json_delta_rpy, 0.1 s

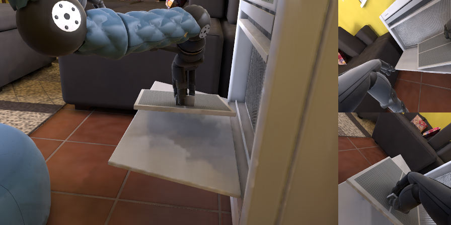R 594 -237 311, 0 -10 -100, 56 83 -8, 2, tips 17 37 123, 24 55 125, 6 55 125, -13 55 120. L 506 104 451, 0 0 -100, -100 0 0, 96, tips 17 13 122, 29 -106 123, 6 -107 125, -18 -107 121. Camera 116 -789 587, 57 72 -40, 79 -61 4

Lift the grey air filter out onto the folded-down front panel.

{"right": {"position": {"x": -0.5, "y": -1.8, "z": -13.0}, "rotation": {"roll": 2.4, "pitch": 0.0, "yaw": -1.7}, "grip": 0.00}}
